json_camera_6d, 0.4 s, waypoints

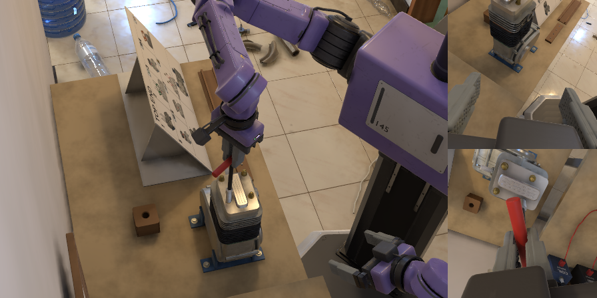R 19 16 1413, -5 60 80, 75 55 -36, 13. L 256 205 1392, -56 -15 82, 75 -51 42, 94. Base. Camera 1592, 5 -59 -80
{"right": {"position": [0.019, 0.016, 1.413], "rotation": [0.657, -0.581, 0.480, 0.752, 0.551, -0.362], "gripper": 0.013}, "left": {"position": [0.256, 0.205, 1.392], "rotation": [-0.350, -0.849, -0.396, 0.753, -0.507, 0.420], "gripper": 0.094}, "base": [0.000, 0.000, 0.000]}

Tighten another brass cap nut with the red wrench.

{"right": {"position": [0.022, 0.016, 1.413], "rotation": [0.993, 0.112, -0.027, -0.106, 0.796, -0.596], "gripper": 0.009}, "left": {"position": [0.257, 0.205, 1.392], "rotation": [-0.350, -0.849, -0.397, 0.753, -0.507, 0.420], "gripper": 0.094}, "base": [0.000, 0.000, 0.000]}
